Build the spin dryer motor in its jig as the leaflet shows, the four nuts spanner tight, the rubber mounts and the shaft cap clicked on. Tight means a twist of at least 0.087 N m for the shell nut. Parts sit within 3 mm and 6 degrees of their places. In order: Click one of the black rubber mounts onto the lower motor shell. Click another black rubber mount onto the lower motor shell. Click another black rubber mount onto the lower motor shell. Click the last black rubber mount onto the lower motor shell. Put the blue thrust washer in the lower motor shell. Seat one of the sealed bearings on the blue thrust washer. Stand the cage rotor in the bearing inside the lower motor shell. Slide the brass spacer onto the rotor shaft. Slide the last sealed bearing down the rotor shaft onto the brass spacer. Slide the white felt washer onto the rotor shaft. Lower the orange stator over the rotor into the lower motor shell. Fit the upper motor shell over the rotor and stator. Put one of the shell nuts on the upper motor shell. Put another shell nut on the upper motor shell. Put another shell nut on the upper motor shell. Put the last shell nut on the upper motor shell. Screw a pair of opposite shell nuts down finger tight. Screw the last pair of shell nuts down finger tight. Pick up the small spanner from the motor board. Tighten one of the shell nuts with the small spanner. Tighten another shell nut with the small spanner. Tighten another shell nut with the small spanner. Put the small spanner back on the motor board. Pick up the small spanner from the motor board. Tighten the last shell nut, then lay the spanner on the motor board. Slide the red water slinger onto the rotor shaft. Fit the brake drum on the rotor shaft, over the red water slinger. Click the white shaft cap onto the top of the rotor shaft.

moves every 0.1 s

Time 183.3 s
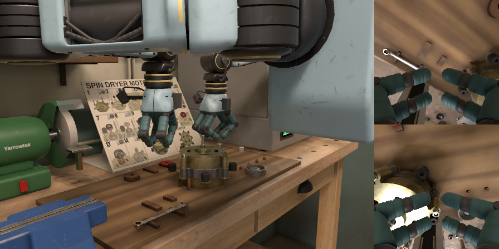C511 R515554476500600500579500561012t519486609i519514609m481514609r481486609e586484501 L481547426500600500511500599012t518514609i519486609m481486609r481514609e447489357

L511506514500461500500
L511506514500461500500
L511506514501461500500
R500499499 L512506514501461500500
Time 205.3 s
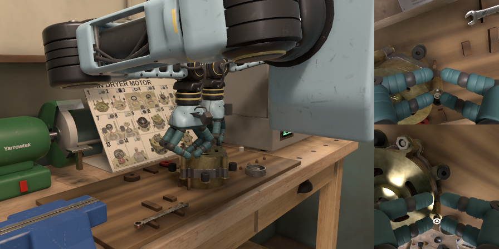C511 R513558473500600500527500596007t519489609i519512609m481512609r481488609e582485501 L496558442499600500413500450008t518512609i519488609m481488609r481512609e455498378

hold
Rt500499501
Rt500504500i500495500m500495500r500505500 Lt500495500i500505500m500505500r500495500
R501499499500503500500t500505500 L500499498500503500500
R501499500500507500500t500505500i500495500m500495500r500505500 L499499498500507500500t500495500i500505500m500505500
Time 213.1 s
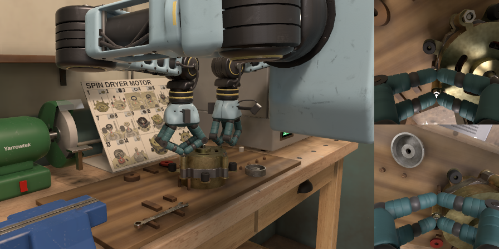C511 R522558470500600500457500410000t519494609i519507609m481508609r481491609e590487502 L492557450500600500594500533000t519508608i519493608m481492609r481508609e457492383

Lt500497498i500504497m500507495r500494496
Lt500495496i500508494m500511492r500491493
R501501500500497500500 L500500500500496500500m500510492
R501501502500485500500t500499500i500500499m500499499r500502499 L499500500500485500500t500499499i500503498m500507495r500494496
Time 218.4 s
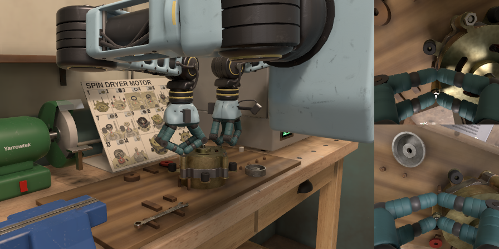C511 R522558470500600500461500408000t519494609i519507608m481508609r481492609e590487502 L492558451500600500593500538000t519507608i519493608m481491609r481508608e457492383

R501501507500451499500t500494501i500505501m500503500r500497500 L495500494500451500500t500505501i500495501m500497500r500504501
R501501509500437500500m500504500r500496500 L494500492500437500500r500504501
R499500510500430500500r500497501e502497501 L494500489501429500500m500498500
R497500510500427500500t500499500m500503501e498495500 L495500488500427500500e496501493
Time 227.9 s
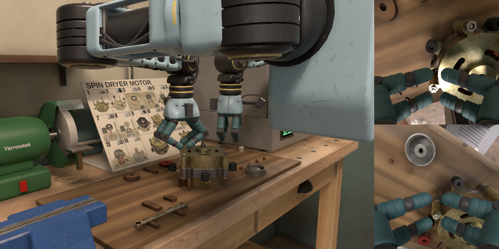C511 R524554470500600500481500402011t519487609i519514609m481513609r481486609e592486502 L492554452500600500587500549009t519513609i519488609m481487609r481512609e457491383

R511486493500468500500 L500486505500468500500
R512489493500463500500 L500489506500464500500
R513492492500461500500 L500492507500461500500
R514494492500460500500 L501494507500461500500
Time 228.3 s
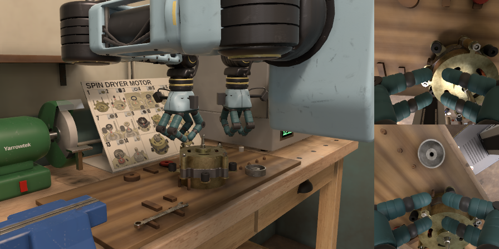C511 R529550468500600500524500403011t519486609i519514609m481514609r481486609e596484502 L492550454500600500559500581010t519513609i519487609m481487609r481513609e458490385

R515496492500460499500e510496500 L501496507500460500500
R514497492500460499500 L501498506501460500500
R514498492500460499500 L501499506501460500500
R512499492500460500500 L500499506500461500500
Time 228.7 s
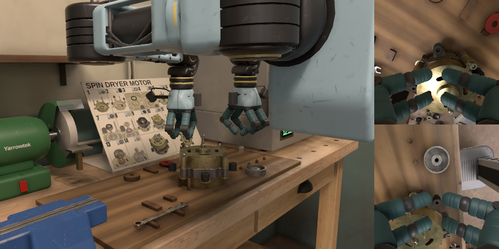C511 R533549466500600500567500425011t519486609i519514609m481514609r481486609e599484502 L492549457500600500515500599010t519513609i519487609m481487609r481513609e460490387

R511500492500460500500 L500500507500461500500
R510500491500460500500 L500500507500460500500
R508500491500461500500 L501501507500460501500e506497508
R507500491500461500500e500498499 L501501507500460501500
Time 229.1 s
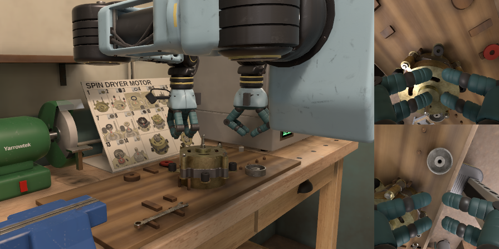C511 R537549463500600500593500465011t519486609i519514609m481514609r481486609e602484502 L492550460500600500468500595010t519513609i519487609m481487609r481513609e462490389

R504500491500460500500e498497500 L501501506501460500500
R502500491500460500500e495496500 L500501506501460500500
R499501491500460500500e492499500 L500502506501460500500
R497502491500460500500e489500500 L500503507500461500500
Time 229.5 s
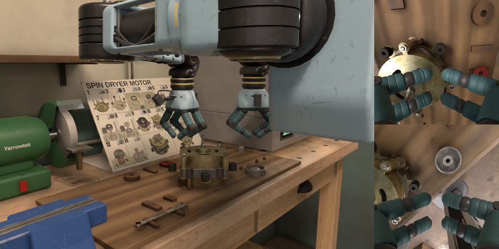C511 R537550461500600500599500512011t519486609i519514609m481514609r481486609e601483502 L492550462500600500428500569010t519513609i519487609m481487609r481513609e463489391

R494502491500460500500e488501501 L501503507500461500500
R493502491500460500500e486498501 L501503507500461500500
R491502491500460500500 L501504506501462500500
R490502490500460500500 L500504505501464500500
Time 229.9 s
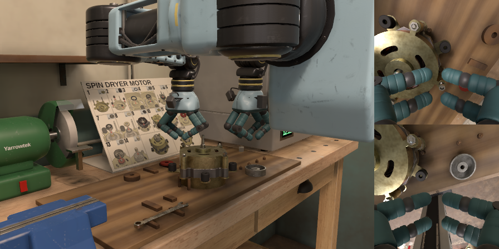C511 R535551458500600500582500557011t519486609i519514609m481514609r481486609e596483502 L493552465500600500404500530010t519513609i519487609m481487609r481513609e465490394

R488503490500460500500 L500504504501470500500
R487503491500461500500 L500502503500477500500
R486503491500461500500 L500501501500487500500
R487503490500460500500
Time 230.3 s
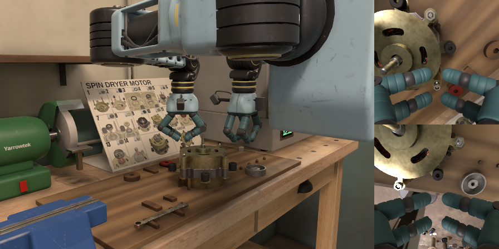C511 R530552455501600500547500588011t519486609i519514609m481514609r481486609e589483502 L492553467500600500400500504010t519513609i519487609m481487609r481513609e467490395

R487503490499460501500
R487503490499460501500
R488503491500460501500e482498496
R489502491500460500500 L501499499
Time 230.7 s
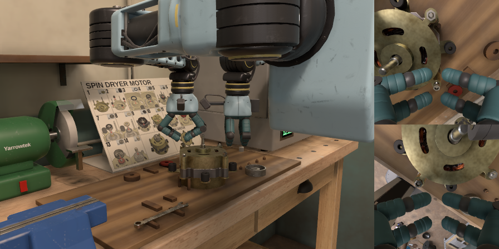C511 R526553452500600500501500600011t519486609i519514609m481514609r481486609e583484501 L492553466500600500400500504010t519513609i519487609m481487609r481513609e467490395

R491502491500462500500
R493502491500464500500
R495502493500470501500
R497501495500477501500
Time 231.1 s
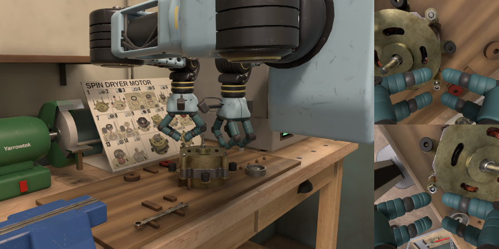C511 R523554450500600500461500592011t519486609i519514609m481514609r481486609e578483500 L492553467500600500400500504010t519513609i519487609m481487609r481513609e467491395

R499500496500487500500
R500500497500494500500
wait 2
R500499499
Rt500501500i500499500 L500500498i500501500
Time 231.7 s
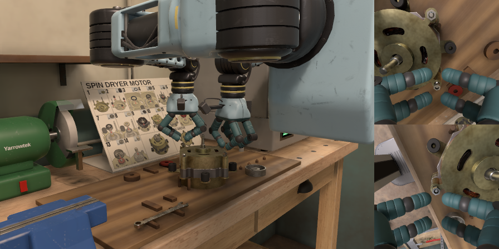C511 R523554449500600500453500588011t519486609i519514609m481514609r481486609e578484500 L492553467500600500400500504010t519513609i519487609m481487609r481513609e467491395

R500501499500501500500t500502498i500497498m500497498r500503498 L500504499t500498499i500503498m500503498r500497498
R500504498t500501500i500499500m500499500r500501500 L500508499t500499500i500501500m500501500r500499500
R500507498t500502498i500497498m500497498r500504498 L500510499t500498499i500502499m500503499r500497499
R500508499t500504498i500495497m500495497r500506497 L501509498t500500501i500499501m500500501r500500501
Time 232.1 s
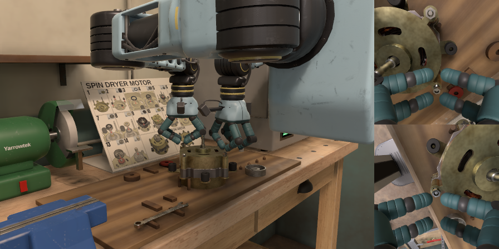C511 R523556449500600500454500589007t519488608i519512608m481512608r481488608e577484500 L492555467500600500400500504007t519512608i519489608m481489608r481511608e467492395

R501506499t500501500i500499500m500499500r500501500 L501506498
Rt500499502i500501502m500501502r500499502 L501503498501499500500
Rt500498502
hold
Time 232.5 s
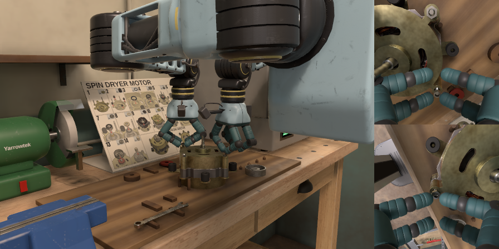C511 R523557449500600500454500589006t519488609i519511609m481512609r481489609e577485500 L493557467500600500400500503008t519512610i519488609m481489609r481511609e467493395

hold
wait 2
R500499498500503500500t500505500i500495500m500495500r500505500 L499500499500504500500t500495500i500505500m500505500r500495500
R500499498501505500500 L499500499500507500500
R500500497501510500500t500505500i500495500m500495500r500505500 L498500499500513500500t500495500i500505500m500505500r500495500
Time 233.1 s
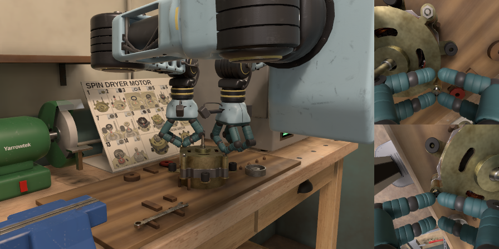C511 R523557449500600500457500590001t519491610i519509610m481508609r481492609e577485500 L492557467500600500400500508000t519508610i519492609m481492609r481509609e467493395

R500500496501515500500t500501500 L497500499500520500500t500495500i500505500m500505500r500499500
R500501495500525500500t500503497i500496496m500497497r500503497 L495500500500535500500t500499498i500502498m500503498r500497498
R501501493500535500500t500505495i500492493m500494494r500506494 L493501501500549500500
R501501492500542500500t500507494i500490491m500491492r500509492e494501498 L491501503501558500500t500500498i500500498
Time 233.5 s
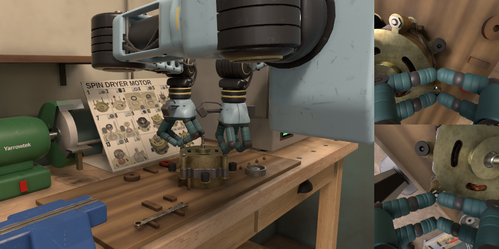C511 R523557447500600500487500599000t519492609i519508609m481506608r481494608e576486499 L490557467500600500413500549000t519507608i519493608m481492609r481509609e467493395

R500500491500545500500i500490492 L492500505501562500500m500502498
R499500491500546500500 L493500506501563500500
R498500492500547500500m500493495 L495500508500564500500t500498499i500502498m500504497r500496497
R497500492500547500500 L496500509500564501500t500496497i500506495m500508494r500493494
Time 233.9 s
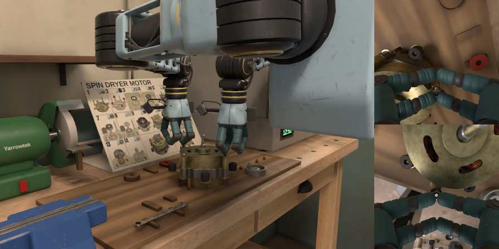C511 R523557445500600500541500591000t519492609i519508609m481506607r481495607e574486499 L488557470501600499470501595000t519507608i519493608m481492609r481508609e468492396

R496500492500546500500 L498500509501564501500r500492494
R495500493500546501500 L500500509501564500500t500500499i500501500m500503498r500497498
R494500494500546501500e492502497 L502500509501564500500t500501500i500499500r500498498
R493500494500547500500e491500497 L504500509501563500500
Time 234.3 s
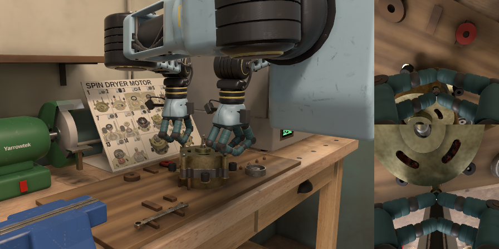C511 R521557443500600500583500555000t519492609i519508609m481506607r481495607e572488498 L488557473500600499544500590000t519507608i519493608m481492609r481508609e471492399

R493500495500547500500 L506500508501563500500
R493500496500546500500 L508500507501563500500t500498499i500502499m500504497r500496497
R492500497500546501500 L509500505501564500500t500496498i500506497m500508495r500493495
R492500498500546501500 L510500503501564500500t500495496i500508494m500511492r500490492
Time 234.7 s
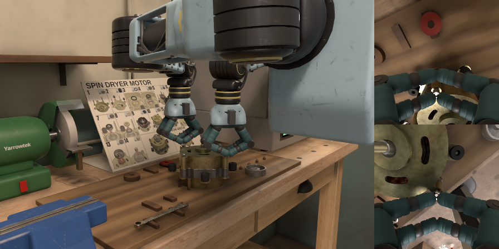C511 R519557442500600500600500503000t519492609i519508609m481506607r481495607e570489497 L491557476500600500594500535000t519506607i519494607m481492609r481508609e474493401

R492500499500545501500 L511500501501562500500t500498499i500504498m500506496r500494496
R493500500500538500500 L509500500501553500500t500501501i500499501m500503499r500498499
R495500500500529500500 L507500499500540500500m500503498
R497500500500517500500 L504500499500524500500t500501500i500499500
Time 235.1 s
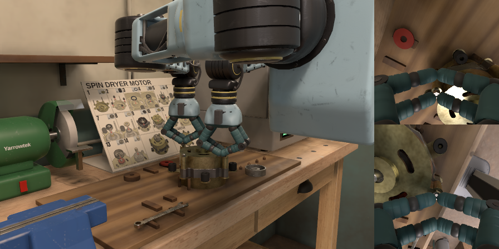C511 R517557443500600500592500460000t519492609i519508609m481506607r481495607e569490497 L494557476500600500597500476000t519507608i519493608m481492609r481508609e475493402

hold
L501500499t500499499i500502498m500504497r500496497
Lt500496498i500506496m500508495r500493495
R500500499500500500500 Lt500494496i500508494m500510492r500490492
Lt500496497i500506496m500508494r500492494
Lt500499500i500501500m500504498r500497498
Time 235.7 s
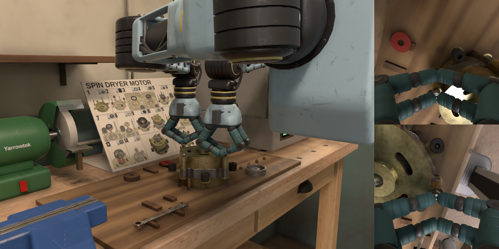C511 R517557443500600500590500456000t519492609i519508609m481506607r481495607e569490497 L494557476500600500596500470000t519506607i519495607m481492609r481508609e476493402

R500500498500497500500t500505496i500492494m500494496r500506496 L500500499500498500500t500502501i500498501m500502499r500498499
R502500498500486500500t500502499i500497498m500498499r500502499 L498500499500486500500t500503501i500497501m500501499r500499499
R504500497500471500500t500499500i500501500m500501500r500499500 L496500499500471500500t500505501i500495501m500498500r500502500
R507500497500453500500t500496500i500504500m500503500r500497500 L493500499500453500500t500505501i500495501m500497500r500503500
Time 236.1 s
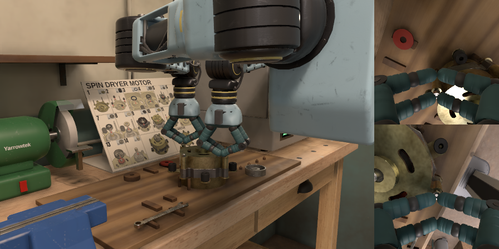C511 R517557442500600500595500470001t519492609i519508609m481507608r481494608e569490497 L493557476500600500599500484001t519509609i519492608m481491609r481508609e476493402

R510500498500439500500e505492502 L490500497500439500500m500497500r500504500
R512499501500431500500t500498500m500502499r500498499e508491503 L489499495500431500500m500497500r500502500
R512499503500428500500i500501500m500502500r500497500 L490499493501428500500t500499500
R511500505500427499500m500502501 L492499491500427500500t500499500m500499500
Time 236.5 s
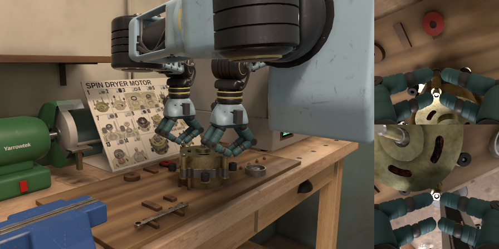C511 R521557443500600500590500544007t519488609i519512609m481509607r481491607e571488498 L490557475500600500582500557008t519512609i519488609m481488609r481512609e474493401

R509500507500426499500m500502501r500497501 L493499489500426500500
R506500508500426500500m500502501r500498501 L495499488500426500500
R504499509500426500500 L497500487500427500500
R502499510500427500500m500501501e508492502 L501500487499427500500
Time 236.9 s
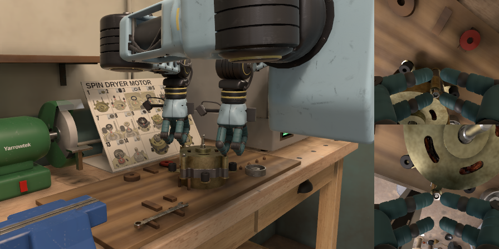C511 R523557446500600500523500597007t519489609i519512609m481511608r481489608e575487499 L488557472500600501509499600008t519512609i519488609m481488609r481512609e470492397

R500499511501427500500 L503500487499427500500
R497500511501427500500 L505499488499426500500
R495500509500426500500 L507499489500426500500
R492499507500426499500 L510499491500426499500
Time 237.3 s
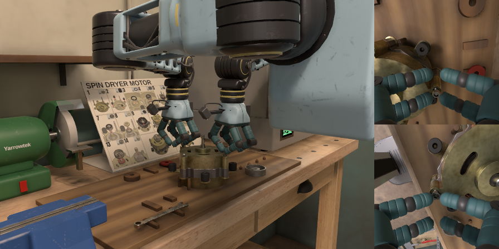C511 R522557450500600500440500580007t519489609i519512609m481512609r481488609e577484500 L489557468500600500429500570008t519512609i519488609m481488609r481512609e467492395

R491499506500431499500 L510499493500431499500
R493499503501451500500 L508500495500451499500
hold
R499499499500491501500
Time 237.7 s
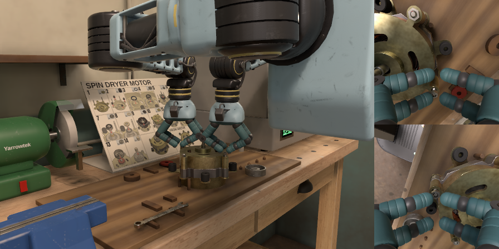C511 R520557452500600500404500529007t519489609i519512609m481510609r481488609e577484499 L491557467501600501401501514005t519512609i519490608m481488609r481512609e466492394

hold
L502499497500500501500i500497501
Rm500502500 Li500496501
Rm500503501
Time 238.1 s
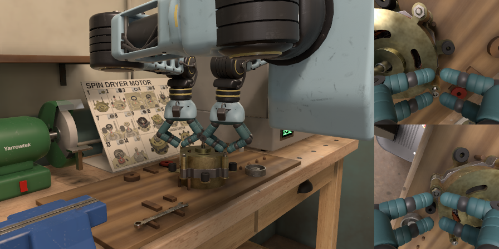C511 R520557452499600500404499527007t519489609i519512609m481510609r481488609e577484500 L491557467501600500401501512005t519512609i519490608m481488609r481512609e467492394

R500500497501500499500t500505500i500495500m500496501r500504501 Lt500495500i500503501m500505500r500495500
R500500497501503499500 L502499497500503500500i500504501
R500500496501506499500t500505500i500495500m500495500r500505500 L501499497500507500500t500495499m500505500r500495500
R501500497500512499500t500499500i500495500m500496500r500505500 L499500498501514501500t500496500i500504500m500505500r500495500
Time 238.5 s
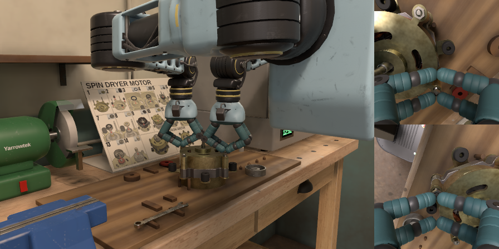C511 R520557452500600500405500531000t519492610i519508610m481507609r481492609e577484499 L492557467501600499401501516000t519507609i519494609m481492609r481508609e467492395

R502500496500520500500t500502498i500497497m500497497r500503497 L497500499501521501500t500499499i500501499m500502499r500498499
R504501495500535500500t500505496i500493494m500494494r500506495e499499499 L495500500501535500500i500502498m500502498r500497498
R507500493500549500500t500508494i500491492m500491491r500508492 L493501502500549500500
R507500491500561500500m500492493 L493500504500561500500
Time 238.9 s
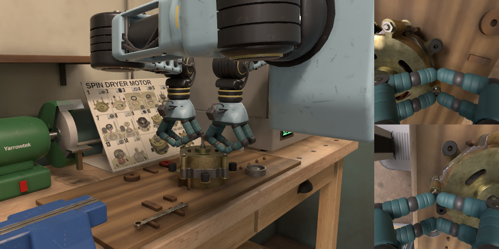C511 R522557450500600500427500568000t519491609i519508609m481505607r481494607e577484500 L490557468501600500417501556000t519507609i519494609m481492609r481508609e467492395

R506500489500568500500 L493500506500568501500t500499499
R504500488500571500500 L494500508501571501500
R502500487500572500500 L496500509501572500500
R499500487500572500500e490503497 L499500510501572500500
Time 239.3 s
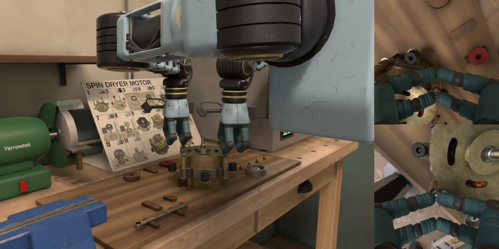C511 R523557447500600500501500600000t519491609i519508609m481505607r481494607e576486499 L488557471501600500487500599000t519507609i519494609m481492609r481508609e469492396

R497500487500572500500 L501500510501572500500
R495500488500573500500 L503500510501572500500
R492500489500573500500 L505500509501572500500r500498498
R491500491500573500500 L507500508501572500500
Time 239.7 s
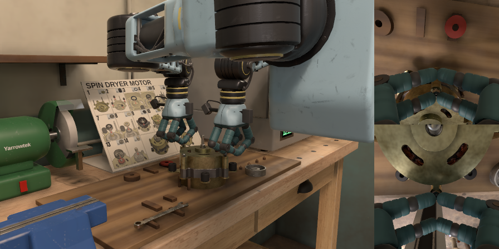C511 R522557443500600500577500564000t519492609i519508609m481505607r481494607e573487498 L489557474501600499566500575000t519507609i519494609m481491609r481508609e473493400

R489500493500572500500 L509500506501572500500
R489500496500572500500e490504496 L511500504501572500500
R489500498500569501500 L511500502501569500500
R490500500500557501500 L510500500501558500500
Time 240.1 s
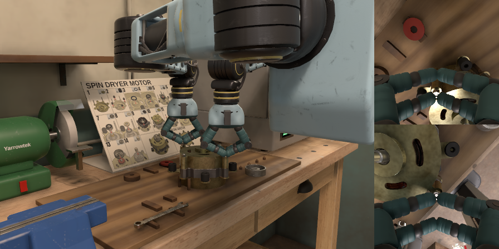C511 R518557442500600500599500485000t519492609i519508609m481505607r481494607e569489497 L493557476500600500600500500000t519507609i519494609m481491609r481508609e475493402

R493500500500543501500 L507500499501543500500
R496500500500525500500 L504500499500525500500
hold
hold
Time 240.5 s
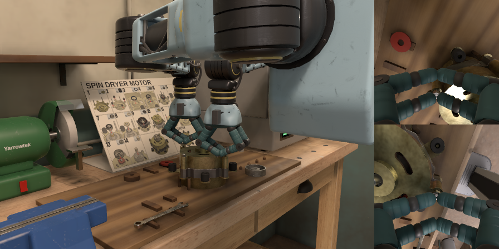C511 R516557442500600500590500456000t519492609i519508609m481505607r481494607e568490497 L494557476500600500596500470000t519507609i519494609m481492609r481508609e476493402

hold
hold
R502500498500486500500t500504497i500495496m500496497r500504497 L498500499501486500500i500501499m500501499
R504501498500471500500t500501500i500501500m500499500r500499500 L496500499501471500500t500502500i500498500m500500499r500500499
R508501498500452500500t500498500i500502500m500502500r500498500 L493500499500452500500t500504500i500495500m500497500r500503500
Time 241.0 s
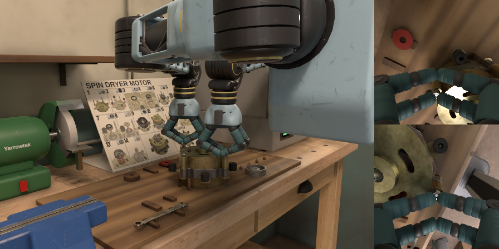C511 R517557442500600500595500469000t519492609i519509609m481505608r481493608e569490497 L493557476500600500599500484000t519507609i519493609m481491609r481508609e475493402

R510501499500438500500t500496500i500503500m500503500r500497500 L490500497500439500500t500504500i500495500
R512500501500430500500e508493503 L490499495500430500500t500503500r500503500
R511500503500427500500t500498500e508491503 L490499493500427500500r500502500
R510500505500427500500i500502500 L492499491500426500500
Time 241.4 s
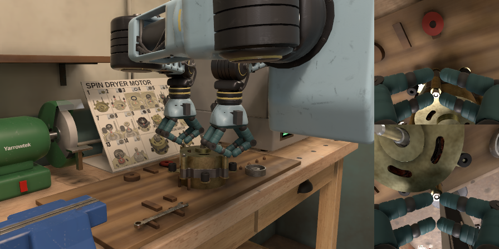C511 R520557443500600500590500545006t519488609i519511609m481508608r481491608e571488498 L490557475500600500582500557006t519511609i519489609m481489609r481511609e473493401

R509500506500426500500i500501500m500503500r500498500 L493500489500427500500
R507499508500426500500m500503501r500498501 L495499488500427500500
R505499510500426499500m500503501 L497499487500427500500
R502499511501427499500 L501499487499426500500
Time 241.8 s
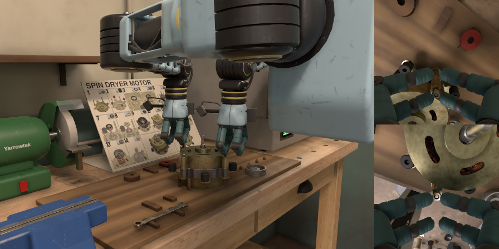C511 R523557446500600500522500597007t519488609i519512609m481511608r481489608e575486499 L488557472500600501509499600007t519512609i519488609m481489609r481512609e470493397

R499500511501427500500r500499501e507494502 L503499487499426499500
R497500510500426500500e503493500 L505500488499426499500
R495499509500426500500 L507500489500426500500
R492499507500426499500 L510500491500426500500
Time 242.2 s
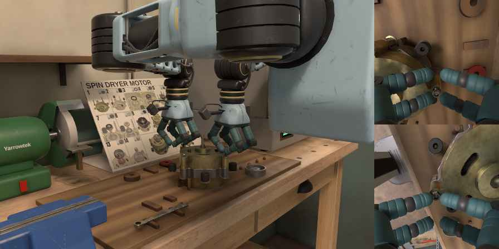C511 R522557450500600500439500579007t519488609i519512609m481511609r481488609e577484500 L489557468500600500428500570007t519512609i519488609m481489609r481512609e467493395

R491499506500431500500 L510499493500431500500
R494500503500451500500 L508499496499451499500
R497500501500474500500
Rm500501501
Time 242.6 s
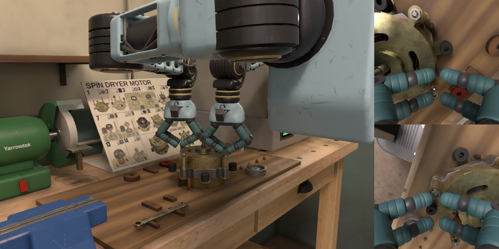C511 R520557452500600500404500528007t519488609i519512609m481510608r481488609e577484500 L491557467501600500401501513005t519512609i519491608m481489609r481512609e467493394

L504500498500498501500i500497501
Rm500502501 L502499497i500496501
Rm500502501 Li500496501
L501499497501501500500i500496501
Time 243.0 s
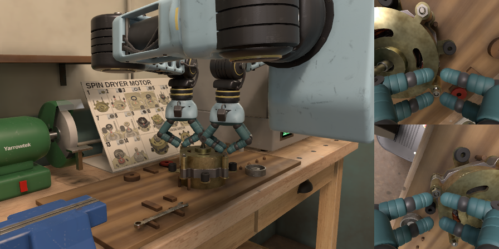C511 R520557452500600499404500526007t519488609i519512609m481511609r481488609e577484499 L492557467500600499401500511006t519512609i519489609m481489609r481512609e467493395

Rm500503500 L501499497i500496501
Rm500503500
Rt500505500i500495500m500496500r500505500 Lt500495500i500503500m500505500r500495500
R499499496501502500500 L500499497501504500500i500505500
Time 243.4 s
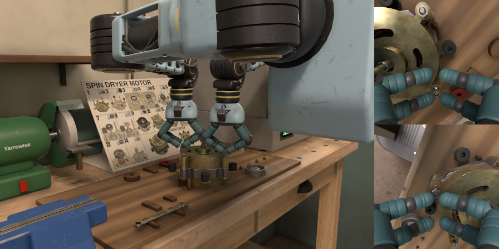C511 R520557452500600499404500526003t519490609i519510609m481510609r481490609e577484499 L492557467501600500401501511004t519509609i519489609m481490609r481510609e467493395

R500499496501506500500t500505500m500495500r500505500 L500499497501508500500t500495500
R501499496501513500500t500499500i500501500m500495500r500505500 L498499497501514501500t500496500i500505500m500504500r500495500
R502500496500521499500t500502498i500497498m500497498r500503498 L497500498501522501500t500500499i500500499m500501499r500499499
R504500495500535499500t500503497i500496496m500497496r500503496e500501500 L495500499501536500500t500500499i500501498m500503498r500498498
